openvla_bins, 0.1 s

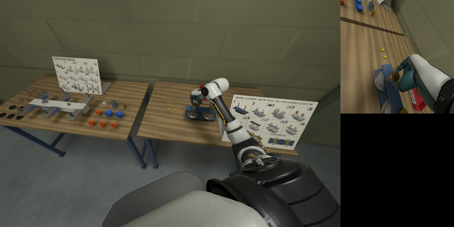R 160 -62 765, 0 64 77, -64 -59 50, 15, tips 15 25 125, 15 65 126, 6 45 63, -10 43 56, -22 41 50. Base. Head -22 50. Camera 692, 0 -64 -77

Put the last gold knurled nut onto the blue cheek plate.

128 128 128 128 128 128 1 128 128 128 128 128 128 128 128 128 128 128 128 128 128 128 128 128 128 128 128
